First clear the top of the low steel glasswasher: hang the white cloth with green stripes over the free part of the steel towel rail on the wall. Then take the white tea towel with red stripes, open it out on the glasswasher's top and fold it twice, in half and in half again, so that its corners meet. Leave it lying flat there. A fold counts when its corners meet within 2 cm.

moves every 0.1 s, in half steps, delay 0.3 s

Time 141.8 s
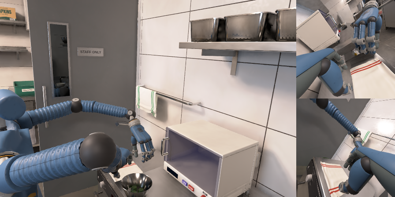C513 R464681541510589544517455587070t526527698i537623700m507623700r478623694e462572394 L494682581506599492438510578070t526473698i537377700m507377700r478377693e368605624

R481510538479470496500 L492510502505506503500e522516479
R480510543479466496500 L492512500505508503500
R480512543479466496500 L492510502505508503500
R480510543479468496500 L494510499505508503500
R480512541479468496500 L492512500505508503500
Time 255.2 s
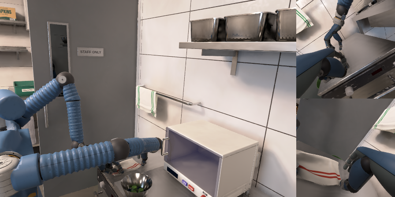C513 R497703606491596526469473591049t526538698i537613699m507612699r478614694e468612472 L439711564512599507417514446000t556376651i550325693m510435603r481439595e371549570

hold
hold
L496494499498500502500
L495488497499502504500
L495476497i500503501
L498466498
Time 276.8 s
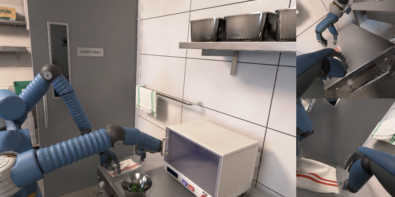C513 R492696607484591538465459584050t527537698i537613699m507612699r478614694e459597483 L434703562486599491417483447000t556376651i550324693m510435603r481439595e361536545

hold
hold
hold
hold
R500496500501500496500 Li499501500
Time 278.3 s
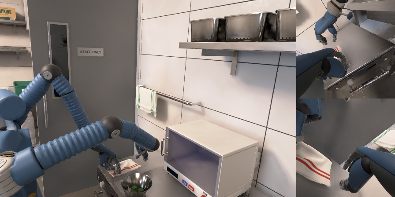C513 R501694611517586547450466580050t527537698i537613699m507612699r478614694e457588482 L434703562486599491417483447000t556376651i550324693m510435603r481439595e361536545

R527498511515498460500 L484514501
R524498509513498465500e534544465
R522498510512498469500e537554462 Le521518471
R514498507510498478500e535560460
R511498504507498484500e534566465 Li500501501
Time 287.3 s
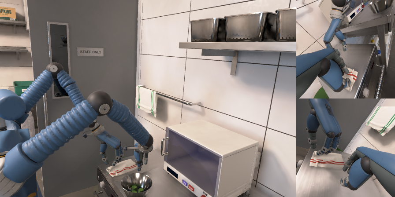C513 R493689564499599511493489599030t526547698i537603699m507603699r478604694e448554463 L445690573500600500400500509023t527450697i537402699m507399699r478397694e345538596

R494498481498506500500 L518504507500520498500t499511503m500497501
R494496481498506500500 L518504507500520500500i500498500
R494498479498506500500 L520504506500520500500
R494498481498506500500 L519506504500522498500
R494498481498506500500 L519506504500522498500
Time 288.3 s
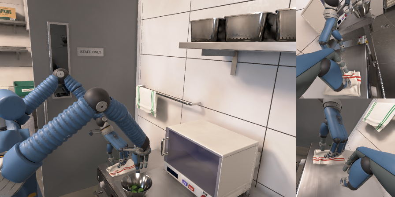C513 R491689555500600508503492600030t526547698i537603699m507603699r478604694e447549456 L454694576499600500410499543028t526452698i537398700m507398699r478397694e352549604

R494498481498506500500 L517506505500522500500
R494496481498506500500 L519504504500522498500
R494496481498506500500 L519506504500520498500
R494498481498506500500 L518506507500520498500
R495498483498506500500 L516504507502518500500
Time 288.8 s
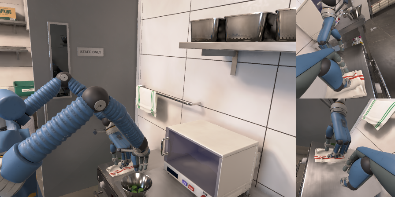C513 R491689551500600507508493599030t526547698i537603699m507603699r478604694e446548452 L459696578499600500419499559028t526452698i537398700m507398699r478397694e356555606

R495498485 L513504506502516498500
R498496488498502500500 L511502504500512498500
R496498493498502500500 L507502503500508498500
R495498497e497504525
Re498506523
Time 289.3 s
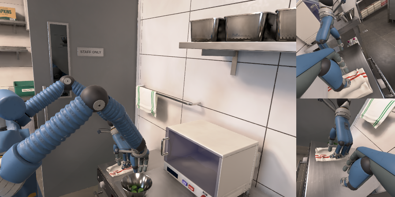C513 R490689547500600506512494599030t526547698i537603699m507603699r478604694e446546449 L463698579499600500429500571028t526452698i537398700m507398699r478397694e360561607

R498496498
hold
hold
hold
hold
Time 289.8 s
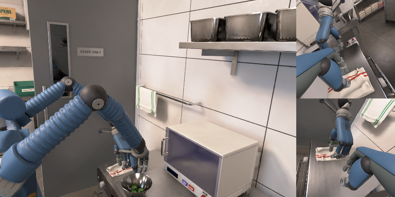C513 R490690547500600506513494599030t526547698i537603699m507603699r478604694e445546450 L463698579500600500430500571028t526452698i537398700m507398699r478397694e361562608

L498502500
L496510501
L494520501
L494528501
L494526501500500500500
L496520501
L496508501
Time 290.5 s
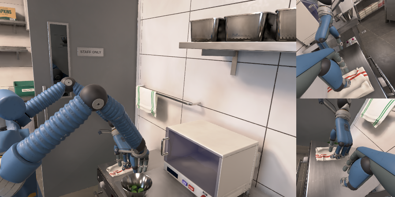C513 R490690547500600505513494599030t526547698i537603699m507603699r478604694e445546450 L463701579500600500430500571028t526452698i537398700m507398699r478397694e362564609

hold
hold
hold
hold
L498500500
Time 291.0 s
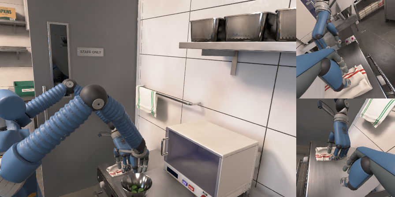C513 R490690547500600505513494599030t526547698i537603699m507603699r478604694e445546450 L463704579499600500430500571028t526452698i537398700m507398699r478397694e362566610

Lt500496500i500504500m500504500r500504500
Lt500495500
Lt500495500i500505500m500504500r500505500
Lt500496500i500505500m500505500r500505500
Lt500496500i500505500r500505500
Lt500496500i500505500m500505500r500505500
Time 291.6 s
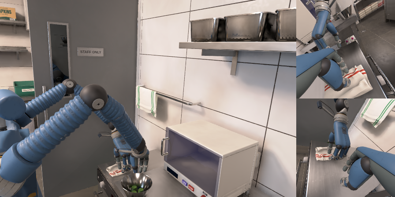C513 R490690547500600505513495599030t526547698i537603699m507603699r478604694e445546450 L463705580500600500430500571020t526448698i537402700m507402699r478400694e362566610

Lt500496500i500505500m500505500r500505500
Lt500496500i500505500m500505500r500505500
Lt500496500i500505500m500505500r500505500
Lt500496500i500506500m500505500r500505500
Lt500496500i500506500m500505500r500505500
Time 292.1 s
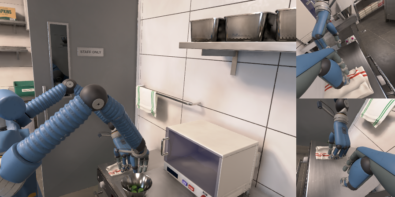C513 R490690547500600505513495599030t526547698i537603699m507603699r478604694e445546450 L463705580500600500430500571007t527442698i537409700m508409699r478409694e362566610

Lt500496500i500506500m500505500r500505500
Lt500495500i500505499m500505500r500505500
Lt500495500
Lt500494500
Lt501492497i500506498m500502499
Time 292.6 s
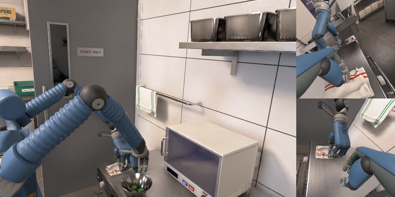C513 R490690547500600505513495599030t526547698i537603699m507603699r478604694e445546450 L463705580500600500430500571000t527437698i537417701m507417700r478416694e362566610

Lt502481493i499513496m500506497
Lt504470488i499519493m500509496
Lt504468487i498521492m501508496
Lt505468487
hold
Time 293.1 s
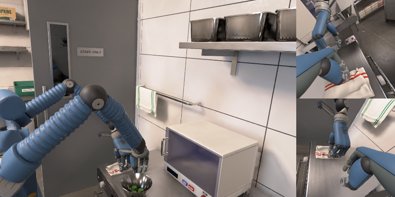C513 R490690547500600505513495599030t526547698i537603699m507603699r478604694e445546450 L463705580500600500430500571000t525434698i537418701m507421699r478419694e362566610

Li499519492
hold
hold
hold
hold
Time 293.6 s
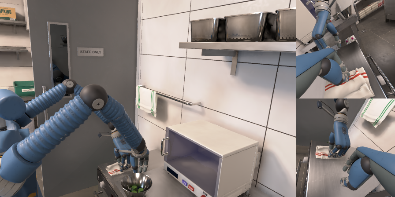C513 R490690547500600505513495599030t526547698i537603699m507603699r478604694e445546450 L463705580500600500430500571000t525434698i537418700m508422699r478419694e362566610

L496488501
L496478503
L495464505
L493456507
L491458506
L493464505m500507496
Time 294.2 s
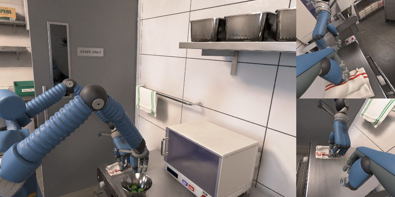C513 R490690547500600505513495599030t526547698i537603699m507603699r478604694e445546450 L462702580500600500430500571000t525433698i537418700m508421699r478419694e361564610

L495480503500500502500
hold
Lt502501500i500498499m500494501r500496500
hold
L498496498m500496501
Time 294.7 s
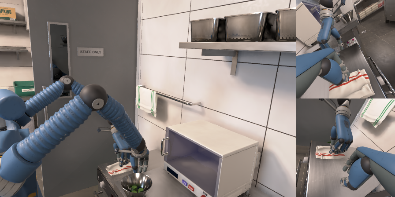C513 R490690547500600505513495599030t526547698i537603699m507603699r478604694e445546450 L461695581500600500430499571000t525433698i537418700m507422698r478419694e359560609

Lt503482494i499512496m500504498
Lt503479493i499513495
Lt503489497i500508497m500502499
L498496498t502499499i500503499m500499500
Lt501502500i500501500m500499501
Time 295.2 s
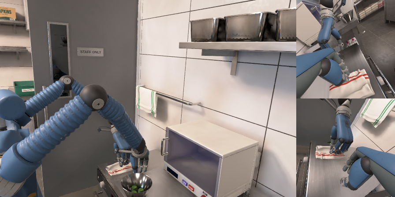C513 R490690547500600505513495599030t526547698i537603699m507603699r478604694e445546450 L461695581499600500430499571000t525432697i537415700m507418699r478415694e359560608

Li500501500
Lt501499499
Lm500501499
Li500502499
hold
L498498498500496500500t501500500i500499499m500498500r500498500e513506491
L498496498500492500500t501509501i500490501m500491501r499491500
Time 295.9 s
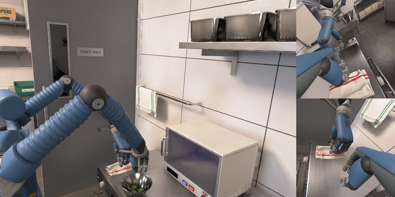C513 R490690547500600505513495599030t526547698i537603699m507603699r478604694e445546450 L461695581499600500430499571000t525434697i537416700m507417699r478415694e359560608

L495496497500486500500t501518501i500483501m500485500r500490499
L491496496502478500500t501520501i500482501m500485500r500484500
L488496492502470500500i500489499m500487500r500487500
L488494490500464500500t500505500
L487492488500460500500t500501500
L487494488500460502500
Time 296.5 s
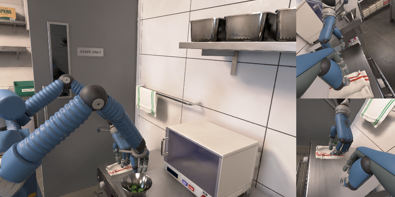C513 R490690547500600505513495599030t526547698i537603699m507603699r478604694e445546450 L461695580499600501423499563028t526453698i537397701m507401699r478400693e357556605

L487494488500460502500
L487494488502460502500
L488494490502458502500
L487494488502458502500
L485496489500458502500
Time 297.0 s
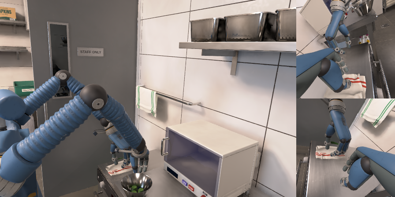C513 R490690547500600505513495599030t526547698i537603699m507603699r478604694e445546450 L459695578498600500407498535035t526456698i537395700m507395699r478395693e355548598

L485496489500460502500
L488498490500460502500
L490498490500460502500
L489502488501460504500
L490504490503460504500
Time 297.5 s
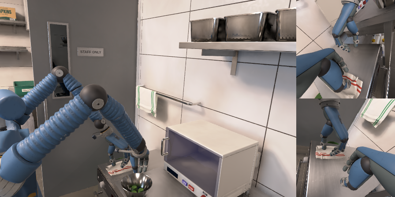C513 R490690547500600505513495599030t526547698i537603699m507603699r478604694e445546451 L456694576497600499400497501035t526456698i537395700m507395699r478395693e356541585

L490508490503460504500e539500378
L492510491501458504500e538508374
L492512491500460502500e539514368
L494510491500466502500e537522358
L495508493502474502500e530524376
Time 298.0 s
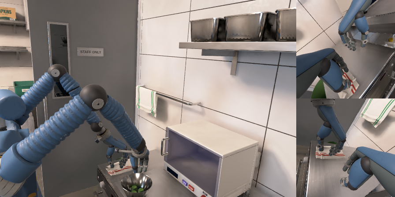C513 R490690546500600505513495599030t526547698i537603699m507603699r478604694e445546451 L454696573496600498405496468035t526456698i537395700m507395699r478395693e362538562

L497504495502480502500e523522420
L495502497502488502500
L494500501
hold
hold
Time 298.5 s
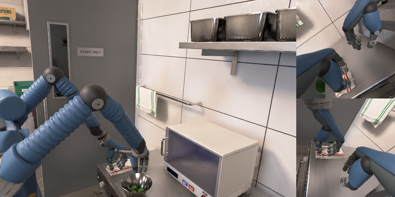C513 R490690546500600505513495599030t526547698i537603699m507603699r478604694e445546451 L454698571495600497416494447035t526456698i537395700m507395699r478395693e366540541

hold
L494502499
L494508499
L494516499
L494524501498500498500
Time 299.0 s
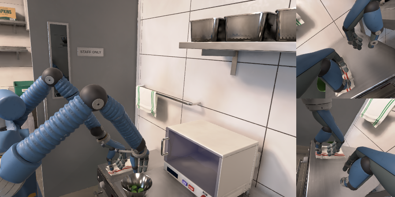C513 R490690546500600505513495599030t526547698i537603699m507603699r478604694e445546451 L453698572494600497416494446035t526456698i537395700m507395699r478395693e366541539

L494530501
L494530501498502498500
L496524501
L496512501
L496502499
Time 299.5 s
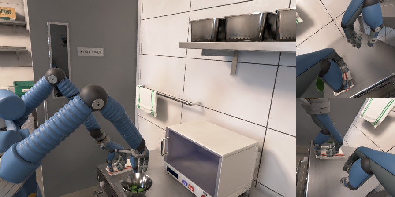C513 R490690547500600506513494599030t526547698i537603699m507603699r478604694e445546451 L453703571495600497416494446035t526456698i537395700m507395699r478395693e368543551

L496498499i499499501
hold
hold
hold
Lt500494500i500505500m500504500r500504500
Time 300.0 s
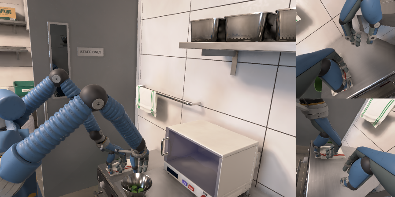C513 R490690546500600506513494599030t526547698i537603699m507603699r478604694e445546451 L453705571495600497416494446034t526456698i537396700m507395699r478395693e368543554

L498500502
L501500504t500495500i500506500m500505500r500504500
L503500504t500495500i500505500m500505500r500504500
L501500504t500496500i501505500r500504500
L501500504t500495500i501505500m500505500r500504500
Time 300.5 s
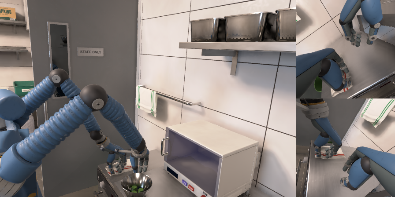C513 R490690546500600506513494599030t526547698i537603699m507603699r478604694e445546451 L454705572495600497416494447024t526450698i536401700m507400699r478399693e369543554

L501500506t500495500i500505500m500505500r500504500
L503500505t500495500i500505500m500505500r500504500
L503500505t500495500i500505500m500505500r500504500
L503500505t500495500i500505500m500505500r500504500
L503500504t500495500i500505500m500505500r500504500
